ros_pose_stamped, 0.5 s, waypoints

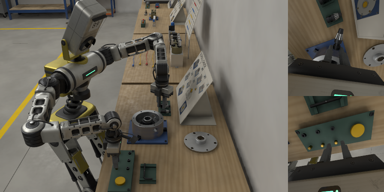R 431 -281 64, 0 0 -100, 44 -90 0, 30. L 434 157 107, -1 1 -100, 99 -13 -1, 21. Base. Camera 1008 -1063 912, -43 76 -48, 88 48 -2
right_pose: {position: {x: 0.4309, y: -0.2809, z: 0.0638}, orientation: {x: -0.974, y: -0.226, z: -0.001, w: 0.001}}
right_gripper: {position: 0.0304}
left_pose: {position: {x: 0.4337, y: 0.1567, z: 0.1071}, orientation: {x: -0.752, y: -0.660, z: 0.001, w: 0.004}}
left_gripper: {position: 0.0207}
base: {forward: 0.0000, left: 0.0000, turn_left: 0.000}

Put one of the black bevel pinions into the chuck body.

right_pose: {position: {x: 0.4306, y: -0.2812, z: 0.0639}, orientation: {x: -0.974, y: -0.226, z: -0.001, w: 0.002}}
right_gripper: {position: 0.0299}
left_pose: {position: {x: 0.4937, y: 0.0451, z: 0.1152}, orientation: {x: -0.520, y: -0.854, z: 0.001, w: 0.001}}
left_gripper: {position: 0.0000}
